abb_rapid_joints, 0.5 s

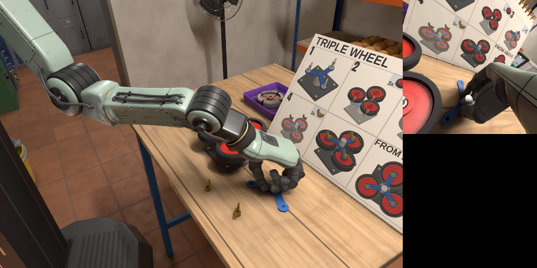R joints 35 28 69 20 -62 -32, 682 -327 865, 5 -1 -100, 99 -13 5, 23, tips 20 35 149, 31 78 150, 8 75 150, -13 49 80. Torso joints 705. Camera 476 -818 1377, 8 82 -57, 98 -16 -9
MoveAbsJ [35.2,28.3,69.4,19.8,-62.4,-31.6], vmax, fine, tool0;
g_MoveTo 22.5;
Set_thumb [20.0,34.8,149.0];
Set_index [30.8,77.9,149.8];
Set_middle [8.2,75.0,150.0];
Set_ring [-13.4,48.7,79.8];
Set_torso [705.0];

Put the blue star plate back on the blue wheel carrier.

g_MoveTo 0.6;
Set_thumb [20.5,53.1,144.2];
Set_index [30.0,68.4,147.8];
Set_middle [7.3,65.1,146.7];
Set_ring [-13.4,48.7,75.8];
